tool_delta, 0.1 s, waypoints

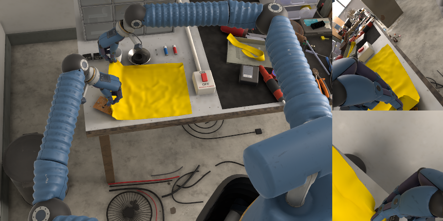R -146 1270 1035, -1 100 0, -99 -1 -14, 0, tips 15 29 145, 15 43 143, 6 35 78, -10 35 58. L -136 1271 834, 0 100 0, -98 0 -22, 0, tips 17 -35 143, 15 -50 142, 6 -37 68, -9 -36 58. Camera 1370, 5 84 53, 100 -5 0

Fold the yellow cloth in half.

R499442458507500500500t503541493i508465476m500500498r500500500 L505436458500501499500t503460490i506533480m500500498r500501500
